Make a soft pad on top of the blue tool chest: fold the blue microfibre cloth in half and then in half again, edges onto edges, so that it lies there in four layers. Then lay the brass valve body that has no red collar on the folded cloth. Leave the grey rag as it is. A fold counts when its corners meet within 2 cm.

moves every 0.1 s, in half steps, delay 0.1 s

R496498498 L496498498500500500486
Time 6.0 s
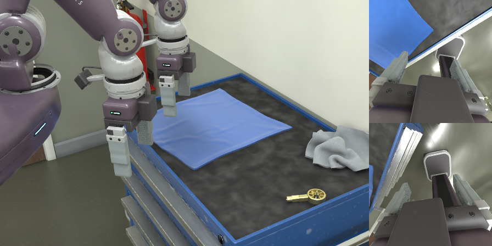C530 R470626437499600500470500405094e427517418 L488634505500600500470500405094e453517497

L493512508500506500500
L487534525500516500480
L481552540500526500500
L477562547500530500487
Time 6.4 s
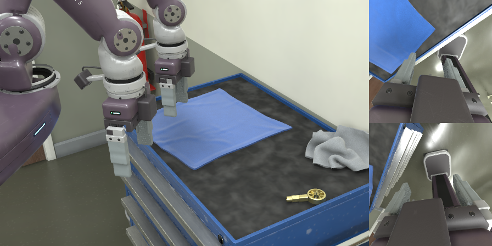C530 R470626437499600500470499405094e427517418 L486639508500600500463500407062e455519499

L478562549501532498500
L478558549501532498500
L476552548501532498500
L476546548503532499500
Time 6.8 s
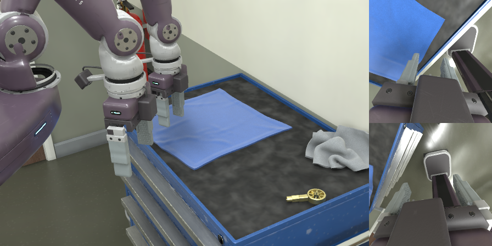C530 R470626437499600500470499405094e427517418 L482652519500600499442499419049e461528509

L478546549503534499500
L477554551501534498500
L479558548501530498500
L481556540503526499500
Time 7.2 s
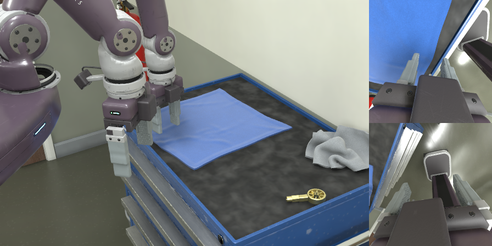C530 R470626437499600500470500405094e427517418 L478664530500600499424500435049e463538520

L486540526503518499500
L493516510
hold
hold
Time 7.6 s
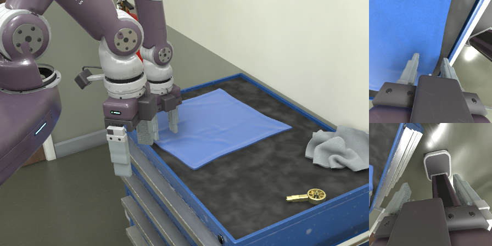C530 R470626437499600500470499405094e427517418 L476671535500600500418500443049e464545526

hold
hold
L497498501
hold
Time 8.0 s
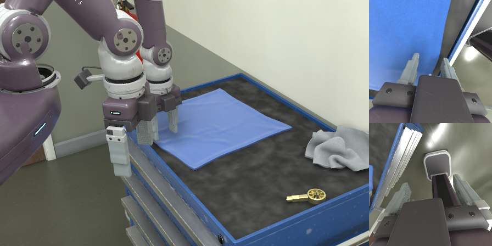C530 R470626437499600500470499405094e427517418 L476671535500600500418500443049e464545526

L496496498
hold
hold
hold
L497500501500500500478
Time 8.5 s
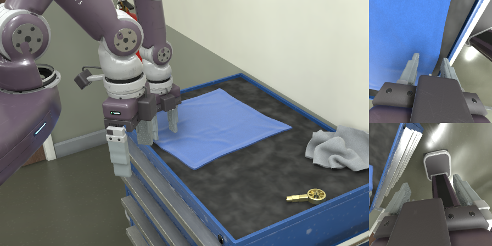C530 R470626437499600500470499405094e427517418 L476671535500600500418500443049e464545526

L496502503
L496506503
L495508502
L494508503
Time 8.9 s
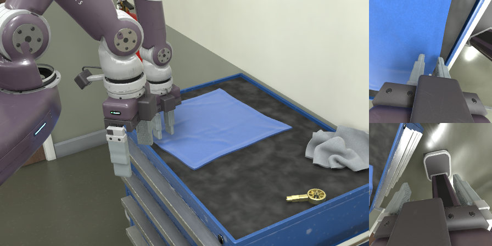C530 R470626437499600500470499405094e427517418 L476672535500600500418500443027e464546527

L495508504
L496508503
L496508500
L498510499
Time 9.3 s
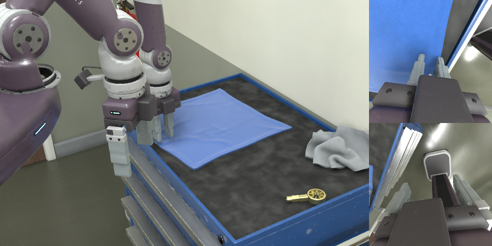C530 R470626437499600500470499405094e427517418 L475674536500600500418500443027e465548528

L498510499500500500500
L498508499
L496508498
L496510498
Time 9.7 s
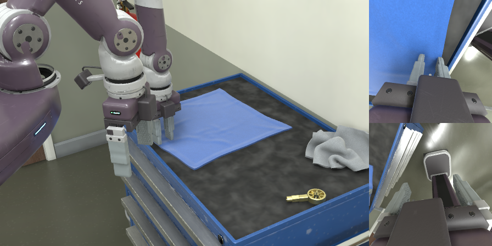C530 R470626437499600500470499405094e427517418 L475676536500600500418500443027e465551529

L498510499500500500490
L498498499500500500490
hold
hold
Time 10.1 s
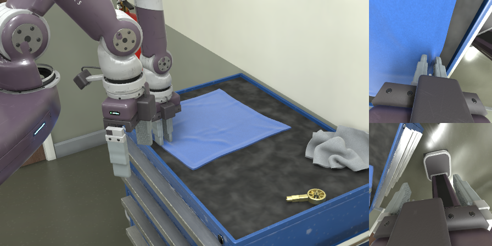C530 R469626437499600500470499405094e427517418 L475677536500600500418500443017e466551529

hold
hold
hold
L500500500500500500496
L504500502500500500491
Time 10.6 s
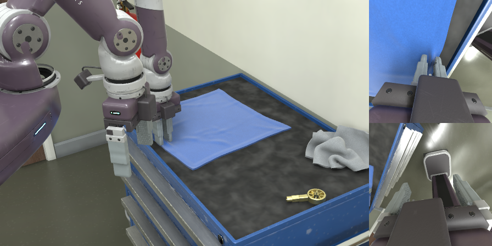C530 R470626437499600500470499405094e427517418 L475677536500600500418500443017e466551529

L504500505
L504500505500500500495
L505500503
L505500503
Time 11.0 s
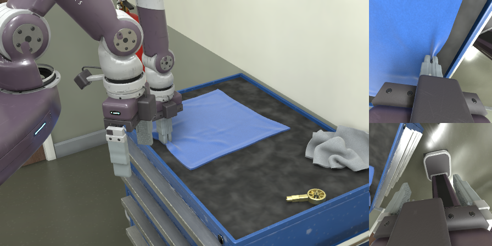C530 R470626437499600500470499405094e427517418 L477677537500600500418500443004e466552529

L504500502
hold
hold
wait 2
L510482507501500498500
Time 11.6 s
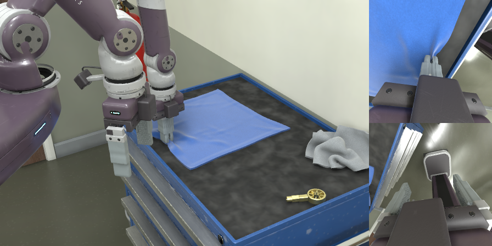C530 R470626437499600500470499405094e427517418 L478677538500600500418500443004e466552529

L524462515
L536446522501500498500
L545434527502500496500
L547430530502500496500
